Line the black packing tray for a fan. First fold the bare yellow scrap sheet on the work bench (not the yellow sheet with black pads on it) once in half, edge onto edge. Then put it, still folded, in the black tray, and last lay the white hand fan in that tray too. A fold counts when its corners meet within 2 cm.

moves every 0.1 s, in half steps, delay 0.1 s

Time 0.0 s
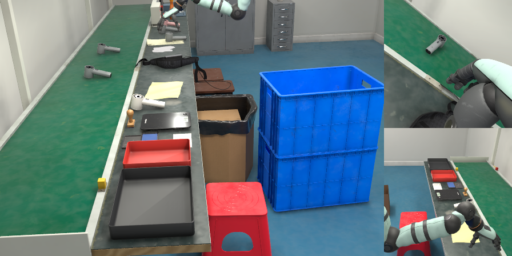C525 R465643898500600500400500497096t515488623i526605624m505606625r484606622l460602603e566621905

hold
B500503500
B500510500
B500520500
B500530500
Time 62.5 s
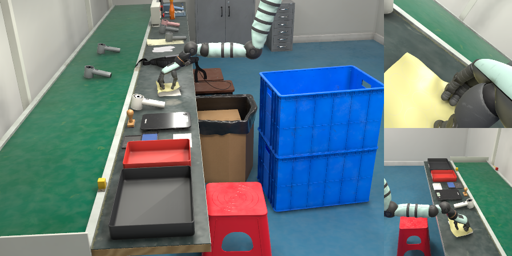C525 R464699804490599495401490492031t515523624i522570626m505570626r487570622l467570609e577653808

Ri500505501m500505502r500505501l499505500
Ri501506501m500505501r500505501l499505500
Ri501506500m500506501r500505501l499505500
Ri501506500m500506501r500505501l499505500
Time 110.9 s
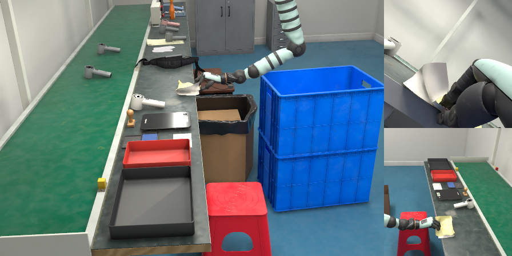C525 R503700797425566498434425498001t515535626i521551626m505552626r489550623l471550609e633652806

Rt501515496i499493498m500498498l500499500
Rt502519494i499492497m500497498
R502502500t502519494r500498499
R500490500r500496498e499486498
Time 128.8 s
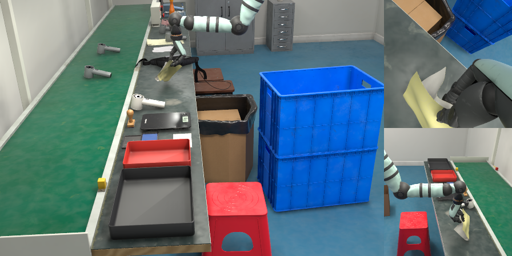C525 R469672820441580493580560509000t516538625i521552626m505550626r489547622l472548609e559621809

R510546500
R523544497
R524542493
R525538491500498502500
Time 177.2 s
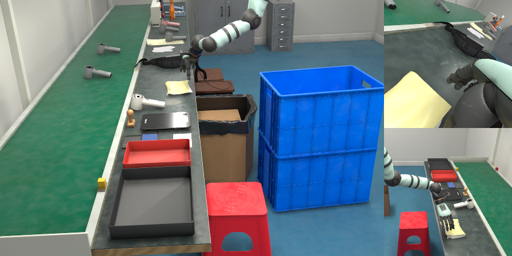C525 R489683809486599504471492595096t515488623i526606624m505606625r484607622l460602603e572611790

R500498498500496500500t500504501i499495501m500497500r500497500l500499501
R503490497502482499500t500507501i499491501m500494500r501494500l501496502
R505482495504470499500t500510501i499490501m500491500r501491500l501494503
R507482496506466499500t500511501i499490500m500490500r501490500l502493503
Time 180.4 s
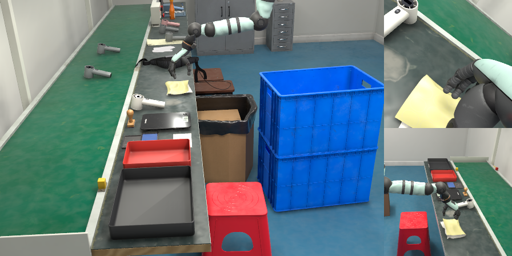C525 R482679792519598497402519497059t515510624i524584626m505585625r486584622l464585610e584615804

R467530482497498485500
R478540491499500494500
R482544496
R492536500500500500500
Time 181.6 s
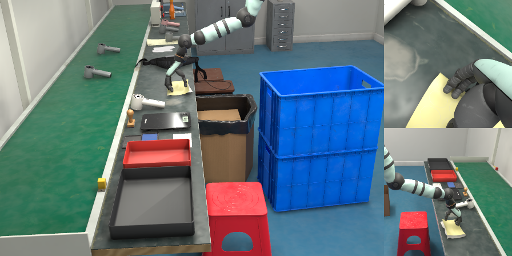C525 R479694789530595496405530496059t515510624i524584626m505585625r486584622l464585610e567610802

R510510500
hold
hold
hold
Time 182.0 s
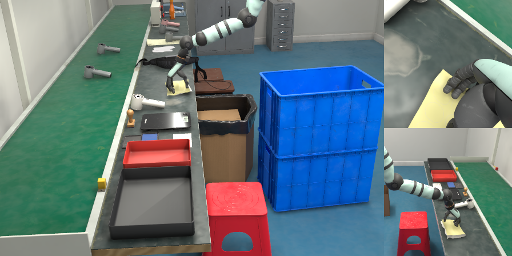C525 R480696789530595496405529496059t515510624i524584626m505584625r486584622l464585610e569611802

hold
R496478501
R490458506
R476460525
R463470543
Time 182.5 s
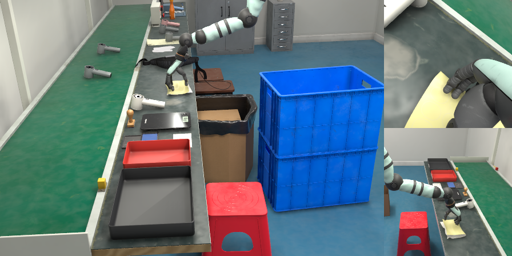C525 R479691789529595496404529496059t515510624i524584626m505584625r486584622l464585610e569611802

R453476552
R452482554498500500500
R457486550
R466488539
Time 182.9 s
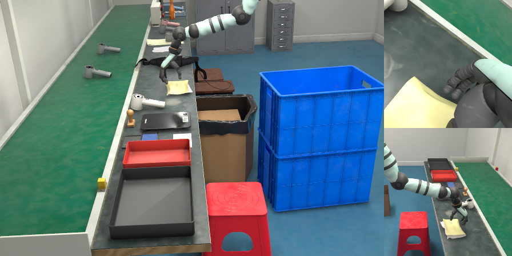C525 R470686800530595495405530496059t515510624i524584626m505584625r486584622l464585610e560607807

R483492521
hold
hold
hold
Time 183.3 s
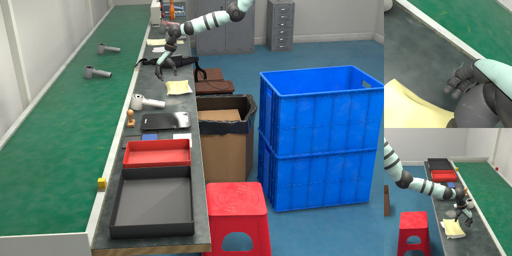C525 R466684805530595495405530496059t515510624i524584626m505584625r486584622l464585610e555604809

hold
hold
R503522495498500501500
R505544487497498503500
R510552484497498503500
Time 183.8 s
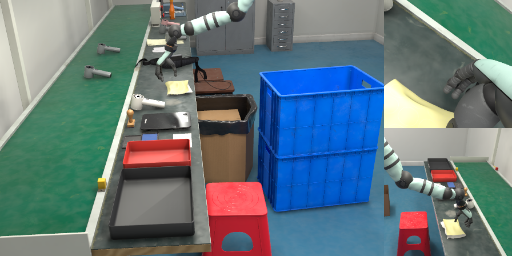C525 R466686805529595494404529496059t515510624i524584626m505584625r486584622l464585610e555604809

R510546484497498503500
R512534491
R517520498500500502500
R525512500
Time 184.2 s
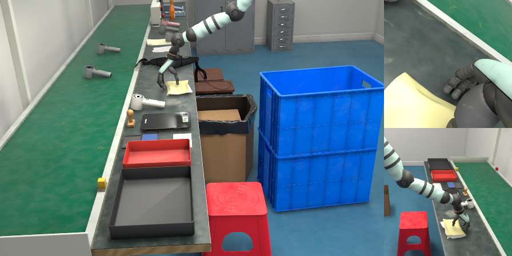C525 R468696802528596493404527494059t515510624i524584626m505584625r486584622l464585610e554604808

R531506501
R533504502
R534504502
R537502501
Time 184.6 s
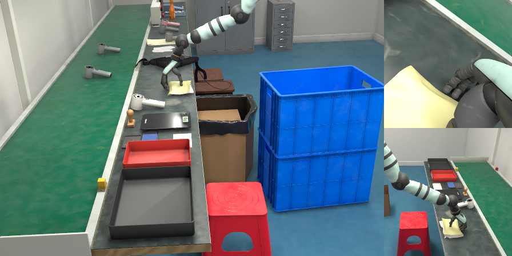C525 R473697802526596493404526494060t515510624i524584626m505585625r486584622l464585610e562608808

R537502501
R534504502
R531502501m500499501
R523502499
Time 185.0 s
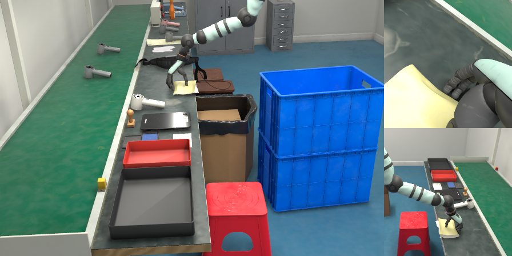C525 R480697802526596493404526494060t515510624i524584626m505585625r486584622l464585610e570611808

hold
hold
R502482500m500498500
R502460500500500500500
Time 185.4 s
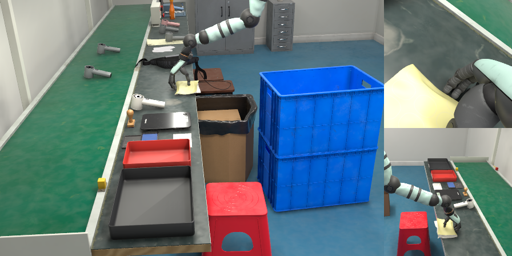C525 R483697802526596493404526494060t515510624i524584626m505585626r486584622l464585610e573612808

R515460499502500511500m500500499
R537472499504502519500m500501500
R560486498504502526500m500501500
R564490497505502532500
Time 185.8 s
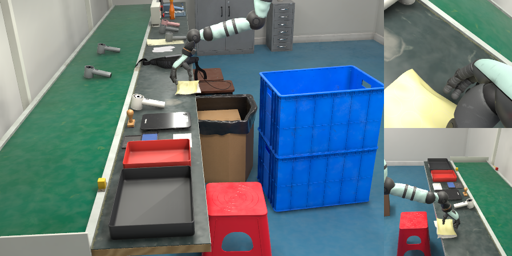C525 R486689802519598494402519495059t515510624i524584626m505584625r486584622l464585610e583615806

R568494498504502534500
R566494499504502534500
R553494500506502528500
R541496499504502519500
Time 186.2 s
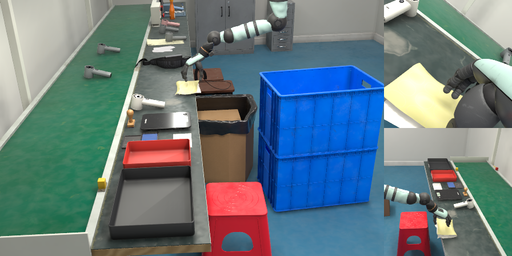C525 R500687802495600498400494497059t515510624i524584626m505584625r486584622l464585610e609617804

R520498501502500511500
R506500501501500504500
hold
hold
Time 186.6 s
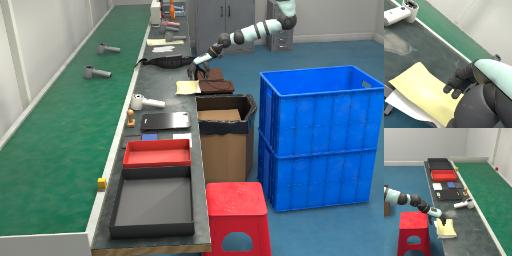C525 R505687802485599500401485497059t515510624i524584626m505584625r486584622l464585610e618616804

hold
hold
Re502508500
Re504514499
Re506518499
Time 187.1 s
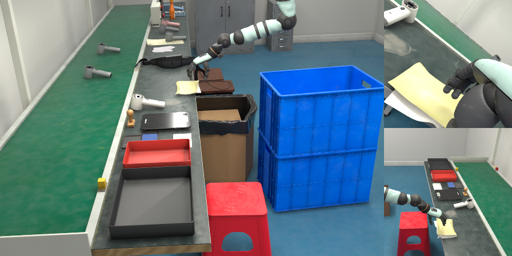C525 R505687802485599500401485497059t515510624i524584626m505584625r486584622l464585610e618617804

R500498500e506520499
Re506526499
Re506530499
Re506534499
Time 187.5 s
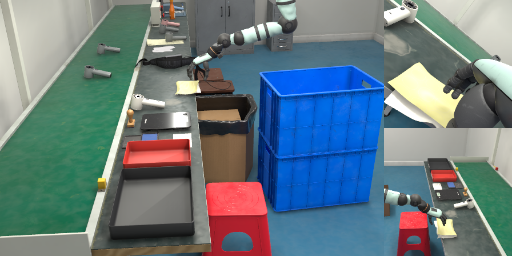C525 R505687802485599500401485497059t515510624i524584626m505584625r486584622l464585610e620621804

Re506536499
Re506538499
Re504540499
Re502540499
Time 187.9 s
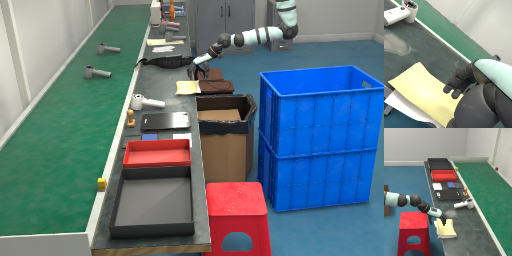C525 R505687802485599500401485497059t515510624i524584626m505584625r486584622l464585610e621629804

Re502540499
Re500540498
Re500540500
Re498540500
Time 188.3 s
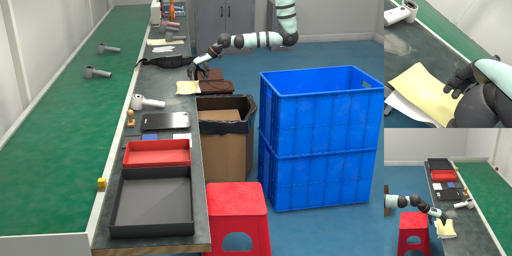C525 R505687802485599500401485497059t515510624i524584626m505584625r486584622l464585610e622638803

Re498540500
Re496540499
Re494540499
Re494536499
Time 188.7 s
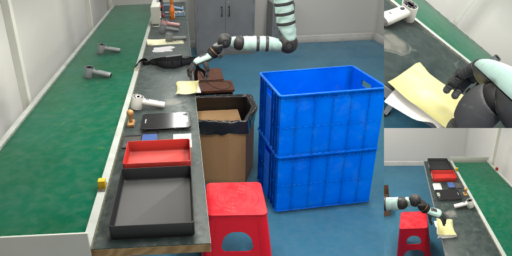C525 R505686802485599500401485497059t515510624i524584626m505584625r486584622l464585610e622647803

Re494530499
Re496524499
R500502500e496518499
Re498512500
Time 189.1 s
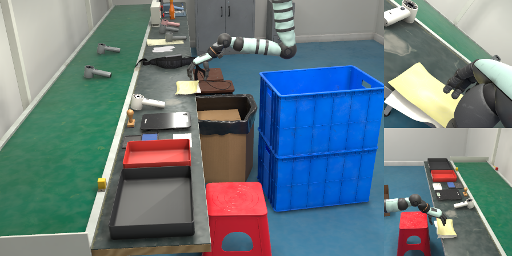C525 R505686802485599500401485497059t515510624i524584626m505584625r486584622l464585610e621654803

R500502500
hold
hold
R502514499500500510500
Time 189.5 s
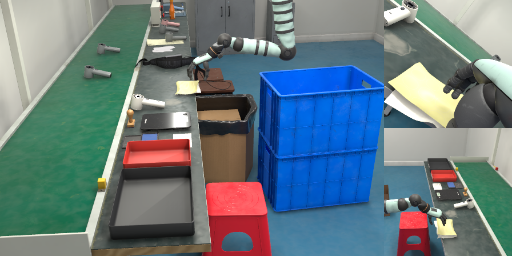C525 R505687802485599500401485497059t515510624i524584626m505584625r486584622l464585610e620655803

R504528499499500520500
R510538500497500528500
R508540502498500534500
R508540500498500534500
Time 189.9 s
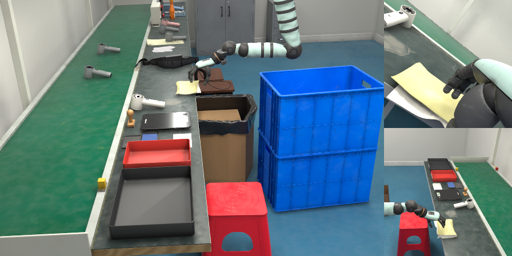C525 R505692802469595499405469497059t515510624i524584626m505584625r486584622l464585610e628654802

R506538499498500534500
R502530500499500537500
R500526500499500537500
R500524500498500534500
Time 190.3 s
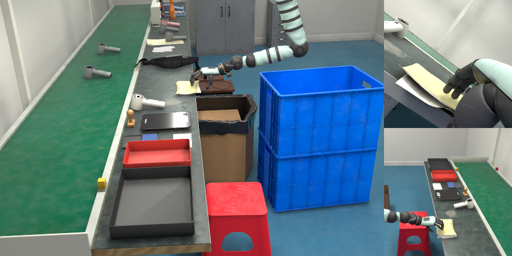C525 R505699802445583498417445498059t515510624i524584626m505584625r486584622l464585610e635651801

R498520500498500534500
R498516500499500529500
R500512500499500522500
R500508500499500512500
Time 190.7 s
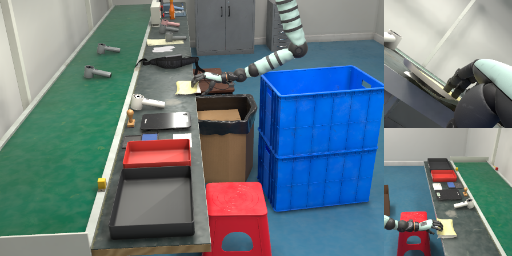C525 R504703802427568497432427498059t515510624i524584626m505584625r486584622l464585610e634652800

hold
hold
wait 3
R498500500
hold
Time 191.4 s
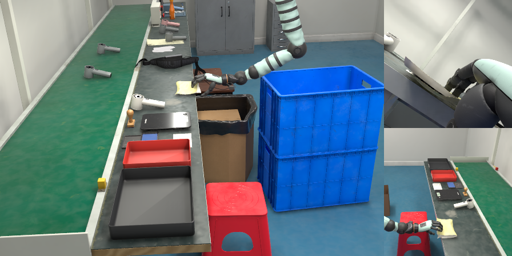C525 R504704802425566497434425498059t515510624i524584626m505584625r486584622l464585610e633652800

hold
hold
R498496500t500502500i500498500m500498500r500498500
R496490501t500505500i500495500m500495500r500495500l501497500
R495490503t500505500m500495500
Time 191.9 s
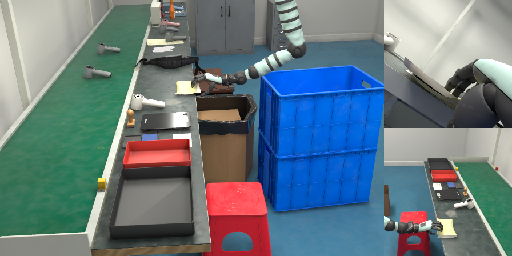C525 R504703801425566497434425498059t515510624i524583626m505584625r486584622l464585610e633652800

R496490501t500505500i500495500m500495500r500495500l501497499
R494490501t500504500i500495500m500495500r500495500l501497499
R496490501t500504500i500495500m500495500r500495500l501496500
R498494501t500504500i500495500m500495500r500495500l501494500
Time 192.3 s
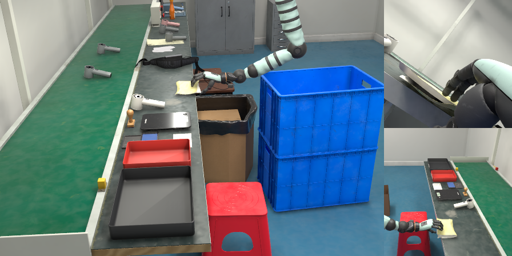C525 R503701802425566497434425498046t515516624i523577626m505577625r487577622l465580609e633652800

Rt500504500i499495500m500495500r500494500l501494500
Rt500504500i499495500m500495500r500494500l501495500
Rt500504500i499494500m500495500r501494500l501495500
Rt500504500i499494500m500495500r501494500l501495500
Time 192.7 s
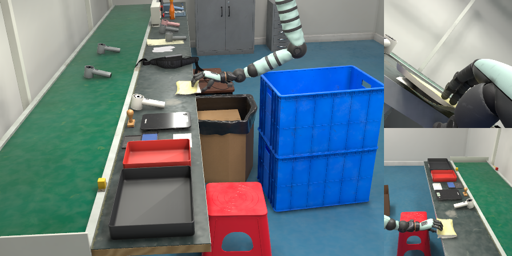C525 R503700802425566497434425498035t515521624i523570626m505571625r487570622l466573609e633652800

Rt500504500i499494500m500495500r501494500l501495500
Rt500504500i499494500m500495500r501494500l501495500
Rt500504500i499494500m500495500r501494500l501495500
Rt500504500i499494500m500494500r501494500l501495500
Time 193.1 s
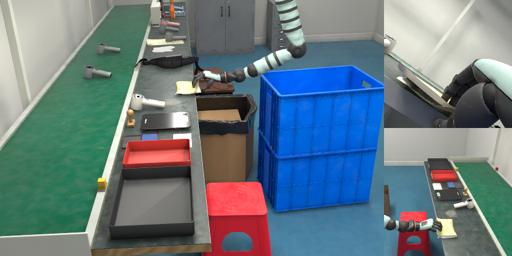C525 R502700802425566497434425498023t515526624i522563626m505564626r488563622l468567609e633652800

Rt500505500i499494500m500494500r501494500l501495500
Rt500505500i499494500m500494500r501494499l501495500
Rt500505500i499493500m500494500r501494499l501495500
Rt499505500i499493499m500494500r501494500l501495500
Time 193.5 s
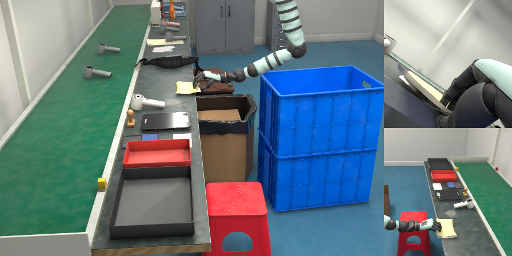C525 R502700802425566497434425498010t515531624i521555626m505557626r489555622l469560609e633652800

Rt499505500i499493498m500494499l501495500
Rt500506500m500494500r500495500l501495500
Rt500507500m500495500l501495500
Rt500508498m500498499l501494500
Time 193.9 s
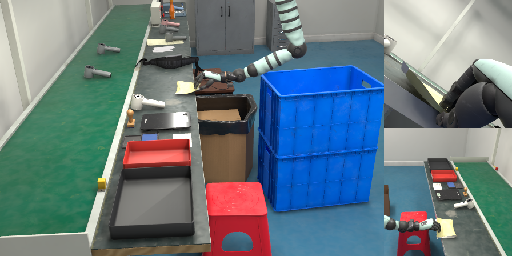C525 R503700802425566497434425498002t515534625i521550626m505550626r489550623l471554609e633652800

Rt501513496i499493498m500496498
R498498500t501517494i499490496m500494497
R498476500m500494497
R498450501
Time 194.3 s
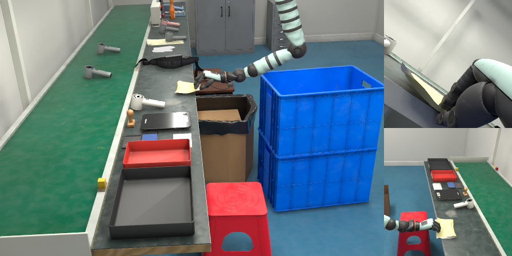C525 R503700802425566497434425498000t515534626i521548625m505550626r489548622l472548609e633652800

R487430501
R471422499500498500500
R449420498500494498500
R433424498500494498500
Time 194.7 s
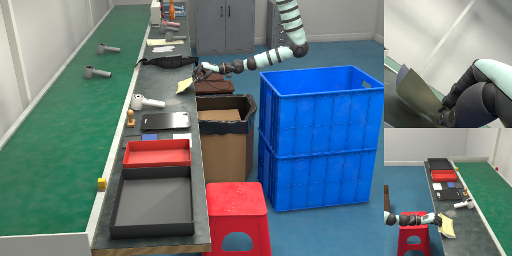C525 R499686802425566497434425498000t515534625i520548625m505549626r489547622l472548609e634651800

R422424498500494498500
R422424498501494496500
R422424500501494496500
R424428499500492498500
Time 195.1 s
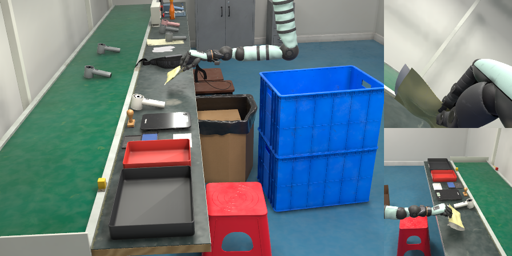C525 R483669801427568494432427494000t515534625i520548625m505549626r489547622l472548609e621655802

R436440499500494498500
R453454499500496498500
R476474498
hold
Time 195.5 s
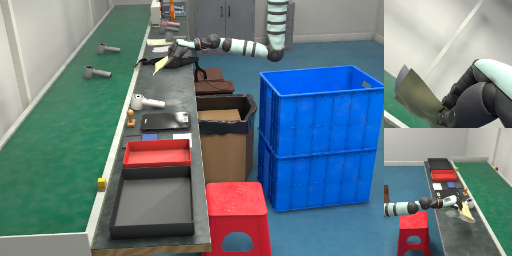C525 R469656801429569491431428491000t515534625i520548625m505549626r489547622l472548609e604657804

hold
hold
hold
hold
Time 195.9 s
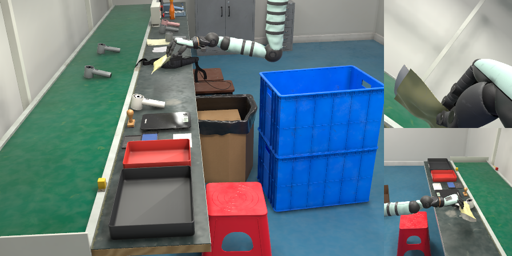C525 R468655801429569491431428491000t515534625i520548625m505549626r489547622l472548609e603657805

hold
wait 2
B500502500
B500506500
B500511500
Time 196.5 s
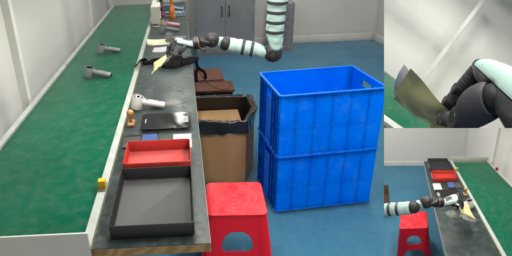C525 R468655801429569491431428491000t515534625i520548625m505549626r489547622l472548609e603657804

B500515500
B500520500
B500524500
B500528500
